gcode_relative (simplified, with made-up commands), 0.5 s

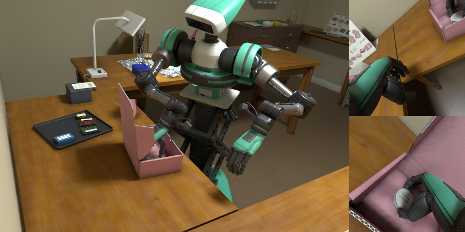R 611 50 842, 1 0 -100, 89 -46 1, 49, tips 15 14 124, 24 78 125, 6 78 125, -11 42 56, -22 42 51. L 562 368 917, 0 1 -100, -93 37 1, 47, tips 15 -16 125, 21 -78 126, 4 -78 125, -13 -78 122, -27 -80 109. Base. Camera 1427 564 1525, -79 -42 -46, -50 86 8

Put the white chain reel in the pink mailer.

T1 G91 G1 X0.4 Y-0.7 Z8.4 A0.0 B0.0 C0.0 S55.5
T1 M100 (thumb) -1.4 -21.2 2.1
T1 M100 (index) 1.4 13.2 1.3
T1 M100 (middle) -0.1 11.3 2.1
T1 M100 (ring) 0.2 -1.1 0.1
T2 G91 G1 X0.0 Y0.0 Z0.0 A0.0 B0.0 C0.0 S47.2
